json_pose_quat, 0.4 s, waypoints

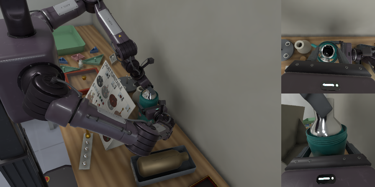R 562 7 921, 7 98 -17, 100 -8 0, 103. L 561 5 1022, 57 -4 -82, -8 -100 0, 59. Base. Camera 82 -700 1697, 40 66 -64, 89 -46 8
{"right": {"position": [0.562, 0.007, 0.921], "rotation": [0.438, -0.560, -0.520, -0.474], "gripper": 0.103}, "left": {"position": [0.561, 0.005, 1.022], "rotation": [0.012, 0.953, -0.037, 0.301], "gripper": 0.059}, "base": [0.000, 0.000, 0.000]}

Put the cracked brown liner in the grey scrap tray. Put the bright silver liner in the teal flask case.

{"right": {"position": [0.562, 0.007, 0.922], "rotation": [0.438, -0.559, -0.520, -0.474], "gripper": 0.093}, "left": {"position": [0.561, 0.005, 1.025], "rotation": [0.011, 0.953, -0.037, 0.300], "gripper": 0.068}}
